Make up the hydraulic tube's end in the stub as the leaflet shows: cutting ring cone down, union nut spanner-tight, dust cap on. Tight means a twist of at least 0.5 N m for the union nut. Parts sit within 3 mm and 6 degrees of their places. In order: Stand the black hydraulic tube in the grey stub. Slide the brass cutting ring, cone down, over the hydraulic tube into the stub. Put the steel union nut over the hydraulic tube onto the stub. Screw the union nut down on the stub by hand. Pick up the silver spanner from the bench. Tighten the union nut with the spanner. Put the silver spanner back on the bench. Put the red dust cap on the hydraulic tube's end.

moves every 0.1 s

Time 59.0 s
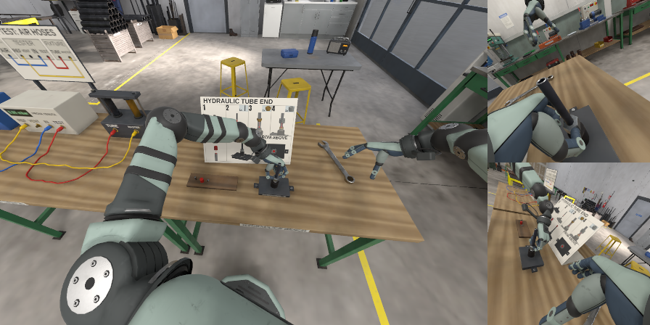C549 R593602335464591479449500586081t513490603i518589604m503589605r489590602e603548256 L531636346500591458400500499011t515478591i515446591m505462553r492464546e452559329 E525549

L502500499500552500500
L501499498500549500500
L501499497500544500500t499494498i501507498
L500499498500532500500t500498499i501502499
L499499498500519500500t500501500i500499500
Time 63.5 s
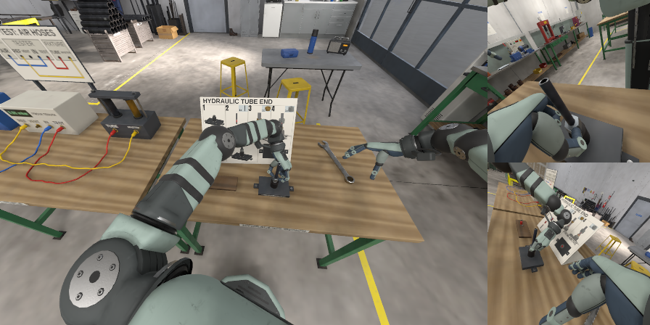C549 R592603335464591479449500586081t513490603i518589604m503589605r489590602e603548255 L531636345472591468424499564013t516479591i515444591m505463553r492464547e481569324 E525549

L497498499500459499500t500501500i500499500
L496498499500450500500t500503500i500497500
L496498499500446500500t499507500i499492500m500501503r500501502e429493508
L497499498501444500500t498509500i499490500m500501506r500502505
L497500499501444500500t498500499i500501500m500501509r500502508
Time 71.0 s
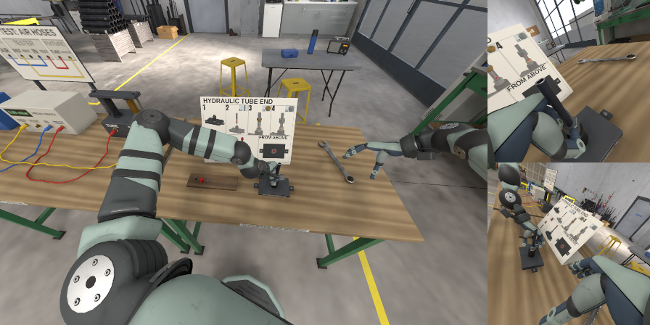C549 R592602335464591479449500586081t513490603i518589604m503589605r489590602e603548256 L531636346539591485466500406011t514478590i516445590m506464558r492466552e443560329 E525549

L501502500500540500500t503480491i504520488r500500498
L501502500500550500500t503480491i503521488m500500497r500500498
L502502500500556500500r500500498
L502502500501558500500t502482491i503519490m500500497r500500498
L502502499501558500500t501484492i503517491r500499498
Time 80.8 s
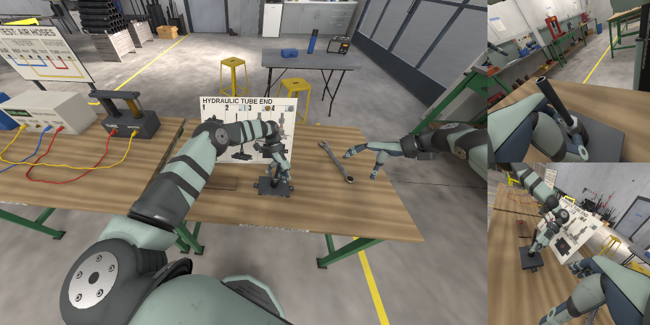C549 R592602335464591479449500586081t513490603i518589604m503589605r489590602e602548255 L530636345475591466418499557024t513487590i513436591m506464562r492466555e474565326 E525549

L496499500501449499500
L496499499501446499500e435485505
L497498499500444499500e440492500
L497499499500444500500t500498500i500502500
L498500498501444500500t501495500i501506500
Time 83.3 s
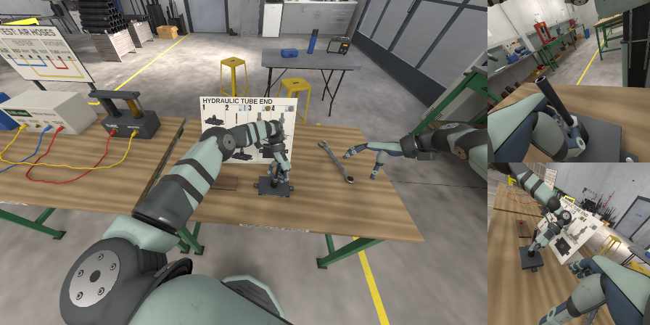C549 R592602335464591479449500586081t513490603i518589604m503589605r489590602e602548255 L530636345471591470427500568011t515478591i515445591m506463553r492465548e481570324 E525549

L499498498500488500500i500499500
L498498499500472500500t499501499i500499500
L497499500500459500500t499504499i500496500
L497499500500450500500t499508499i499492500m500501503r500500502e437479510
L497498499501446500500t499508500m500500505r500501504
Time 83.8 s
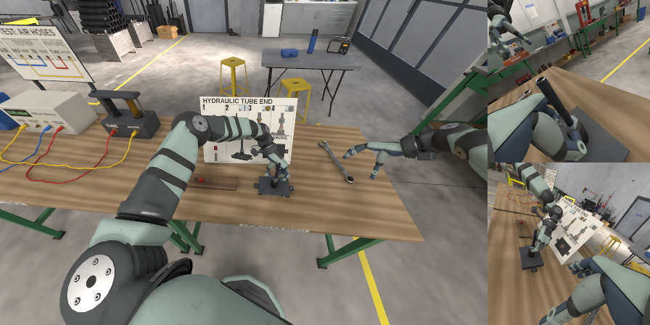C549 R592602335464591479449500586081t513490603i518589604m503589605r489590602e603548255 L531636345491591458402499519018t514483590i514440591m506463555r492466549e462560328 E525549

L496498499501445500500t499504500m500501506r500501505
L497499499501444499500t500496500i500503500m500500506r500500505e448498497
L498500498501444499500t501491500i500505500
L498500498501446500500t501490500r500500502
L499500498501450500500t501493500i500504500
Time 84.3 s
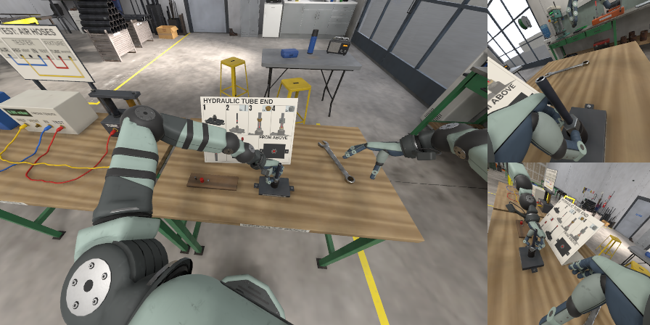C549 R593602335464591479449500586081t513490603i518589604m503589605r489590602e603548255 L531636345527591468425499434017t514481590i514440591m506464562r492466555e439557327 E525549

L499501498500456500500t500501500i500501500e519496502
L500501499501469499500t500499498i501508497m500500499r500500499
L501501500501484500500t501490495i503515493m500500497r500500497
L501501499500499500500t501486494i503516492
L500501499500513500500t501488496i502514494m500500497
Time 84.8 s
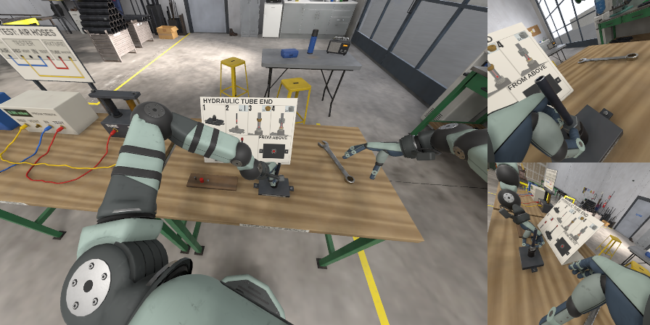C549 R592603335464591479449500586081t513490603i518589604m503589605r489590602e603548256 L531637346540591488471500404011t514478589i515444590m506463561r492466554e445555328 E525549

L500501499500529500500t502486495i502514494m500500497r500500498
L500501499500542501500t502484494i503516493r500500498
L501501499500551501500t503482492i504518491m500500497r500500498
L502501499500555500500t503481490i504520489r500500498
L502502498500556500500t503481491i504519490m500500497r500500498
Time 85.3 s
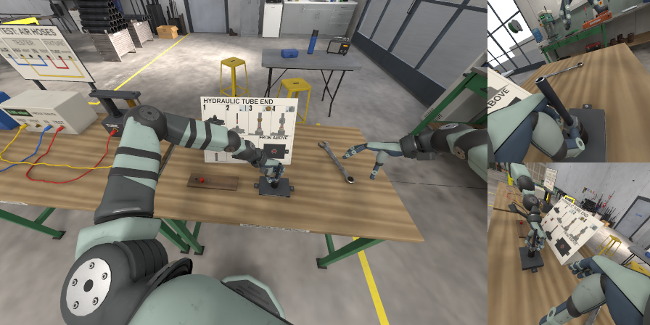C549 R593602335464591479449500586081t513490603i518589604m503589605r489590602e603548255 L531637345521591464413499450011t514477590i515445591m506463556r492466551e443558328 E525549

L502502498500557500500t502482492i503517491r500500498
L502502497500557500500t502484492i503516492m500500498r500499498
L502501496500555500500t502485493m500499498
L501500495500552500500t502487495i498514493
L501500494500545500500t502489495i497513493r500499499
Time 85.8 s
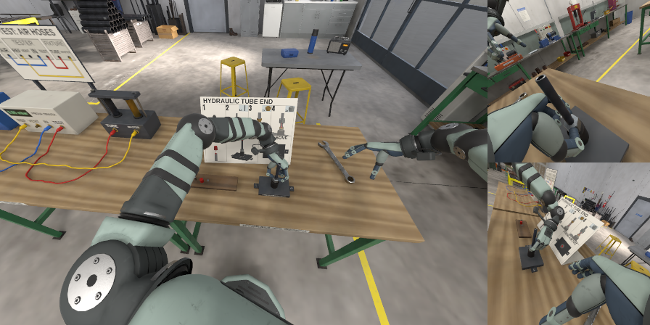C549 R592602335464591479449500586081t513490603i518589604m503589605r489590602e603548255 L530637345481591463411500545010t513477590i518445591m506463553r492465548e472564327 E525549

L500500495500532500500t503489495i499512494
L500501496500519500500t502490495i502510495
L499500496500509500500t501491495i502509496r500499499
hold
Lt500491496
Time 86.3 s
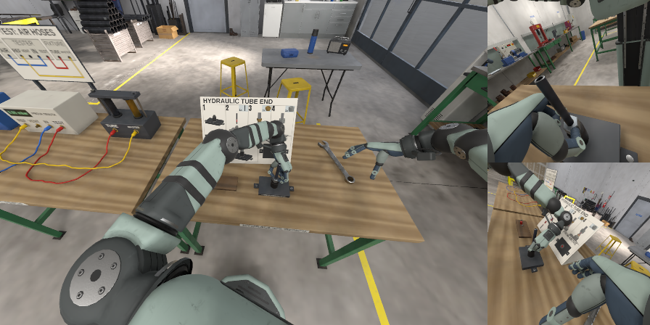C549 R592602335464591479449500586081t513490603i518589604m503589605r489590602e603548255 L530637345470591471429500571011t515478591i515445591m506462552r492464547e483571323 E525549

L499500497
hold
hold
L499500496500503500500t500494498i500506498
L500500496t500499500i500502500
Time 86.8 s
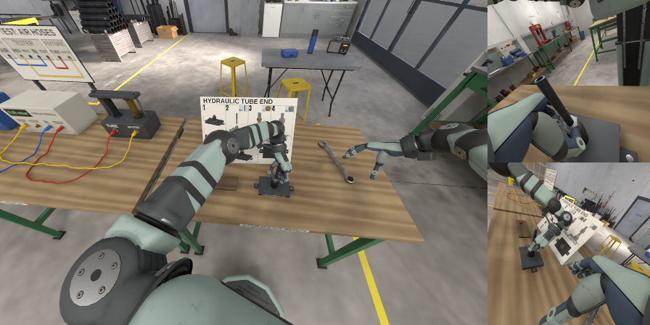C549 R592602335464591479449500586081t513490603i518589604m503589605r489590602e603548255 L530637345470591471430500572011t515478591i515446591m506462552r492464546e483572323 E525549

L500499497500496500500t500501500i500499500
L499498498500485500500
L498498499500471500500t499501499i500498500
L498499499500460500500i500498500
L497499499500452499500t500504499i500496500e437481512
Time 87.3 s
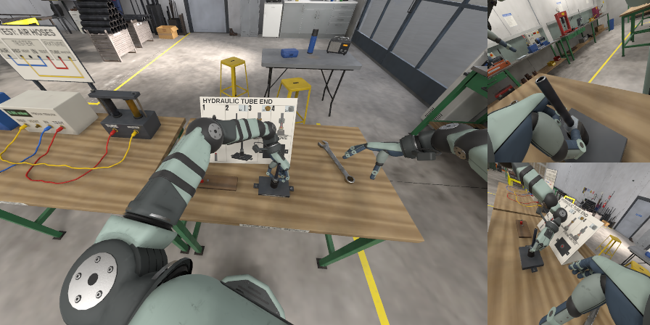C549 R592602335464591479449500586081t513490603i518589604m503589605r489590602e602548255 L531637345479591463413499549014t514480591i515444591m506462552r492464546e470563327 E525549

L496499499501447499500t500508501i499493500m500501504r500501503
L496499499501445500500t500508499i499493500m500500505r500502505e435498503
L497499499501444500500t500498500i499502500m500501509r500502509e445502498
L498500498501444500500t500493499
L498500498500445500500t500489500
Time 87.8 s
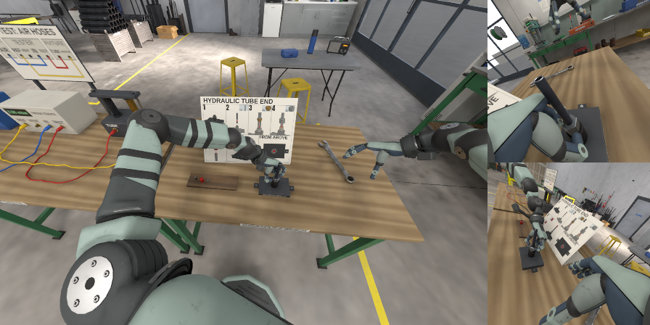C549 R593602335464591479449500586081t513490603i518589604m503589605r489590602e603548255 L531636345522591465416499446018t514483591i514441591m506464561r492466555e440560328 E525549

L499500498500449500500t500495500i500505500r500500501
L499501498501454500500i500500501e516496502
L499501498501467500500t500502499i501504498
L500502499501481500500t501492496i502512494m500500498r500500498
L500502499501496500500t502484493i504520489m500500497
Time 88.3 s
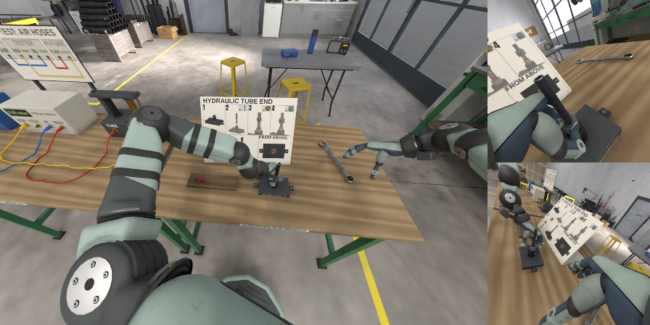C549 R592602335464591479449500586081t513490603i518589604m503589605r489590602e602548255 L531637345540591488470500404012t514478590i514443591m506464562r492466555e444558328 E525549

L500501499500510500500t502481492i504520489r500500497
L499501499500526501500t502481492i504521489m500500497
L499501499500539500500t502480490i504521488m500500497r500500498
L500501500500549500500t503480490r500500498
L501501500500555500500m500500497r500500498e512506503
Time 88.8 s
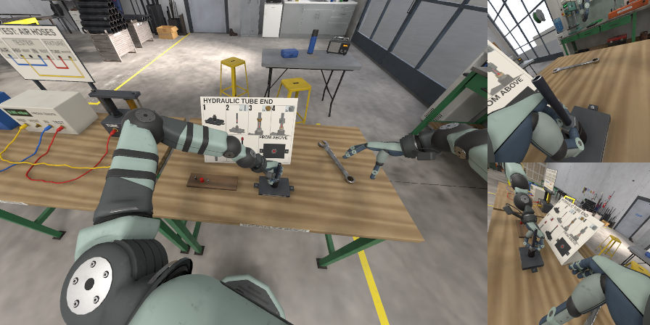C549 R593602335464591479450500586081t513490603i518589604m503589605r489590602e603548255 L532637345529591470428499430010t513477590i516444591m506464557r492466552e439559328 E525549

L501501500500557500500t504482491i503520488r500500498
L502501499500557500500t503483492i502518490m500500497r500500498
L502501499500557500500t502484493i502517491r500500498
L502501498500556499500t501485493i502515492m500499498r500499498
L502501497500552499500t501487494i500513493
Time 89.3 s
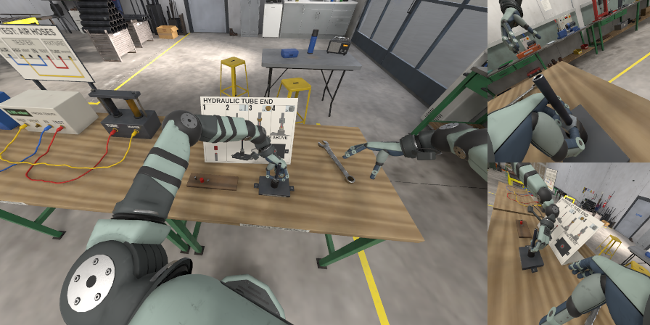C549 R593602335464591479449500586081t513490603i518589604m503589605r489590602e603548255 L531637345489591459403499524010t514477590i518445592m506463553r492466549e464562328 E525549

L502500496500547499500t501491497i499510495
L501500497500535500500t500496499i503504499r500501500
L501500497501521500500t499500499i503500500m500501501r500501501
L500498497501505500500i502499500
L499497498500491500500t498500499i501498500
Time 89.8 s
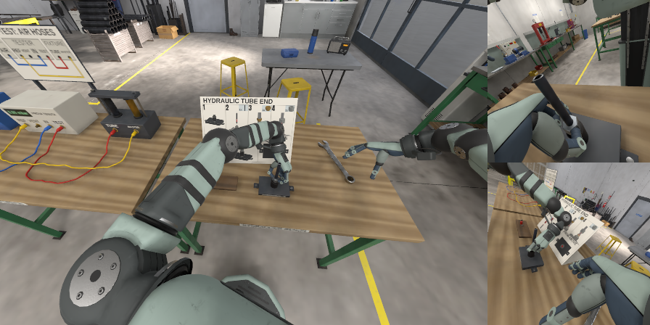C549 R592602335464591479449500586081t513490603i518589604m503589605r489590602e603548255 L530637345471591469426499568012t516479591i518445592m506463553r492466549e482570324 E525549

L499497499500475499500t498501499
L498498500500461499500t498503500i501497500
L497498500501452500500t499507500i500493500m500500502r500500502
L497499499501447500500t499509501i497492500m500500505r500500504e431491508
L497499499501445499500t500506500m500500505r500500505
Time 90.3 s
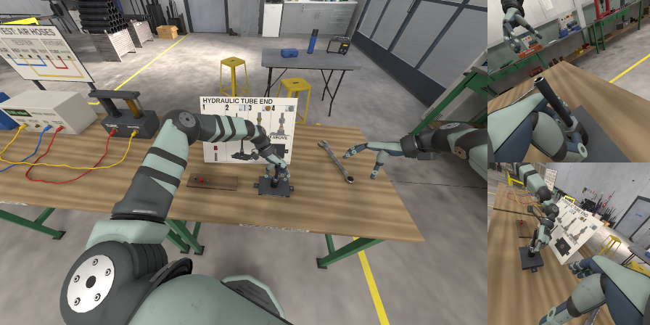C549 R592602335464591479449500586081t513490603i518589604m503589605r489590602e603548255 L531637345498591458400499503022t513486591i518438592m506464556r492466551e455561329 E525549

L496499499501445499500t501497500i497503500m500500507r500500505
L497499499500445500500t501491499i498505500
L499500498500445500500t501488500i499505500
L499501498501448500500i500505500e499501500
L499501498501454500500t501496500i500501500
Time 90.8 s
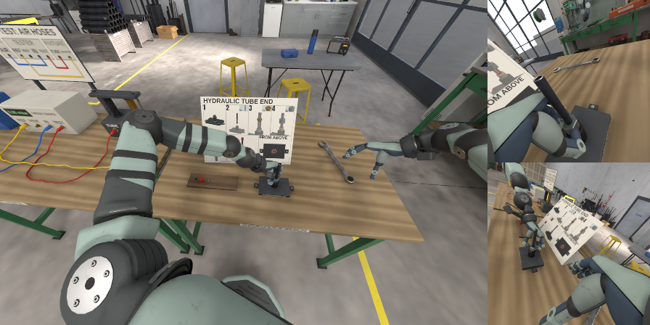C549 R593602335464591479449500586081t513490603i518589604m503589605r489590602e603548256 L531637345534591476443499418013t514478591i514441592m506464563r492466556e438560328 E525549

L500501499501467500500t500501498i501507497m500500499r500500499
L501501499501481499500t501493495i503515492m500500497r500500498
L501501499501496500500t501487493i504518490r500500497
L500500498500510500500t501489496i503513494m500500497
L500499499500526500500t501487495i500514492m500500497r500500498
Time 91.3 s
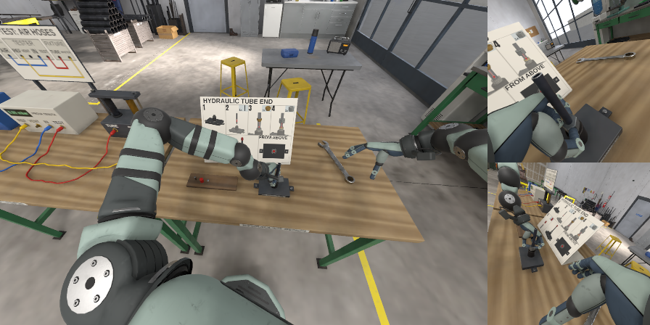C549 R592602335464591479449500586081t513490603i518589604m503589605r489590602e603548255 L531638345540591487469500405010t513477589i520445590m506464560r492466553e442560328 E525549

L501499499500540500500t503485494i497515491r500500498
L501500500500549500500i500516491m500500497r500500498
L501501500500555500500t504481490i504520490r500500498
L502501499500557500500t503482491i504519491m500500497r500500498
L502501498500557500500t502483492i503517493r500500498
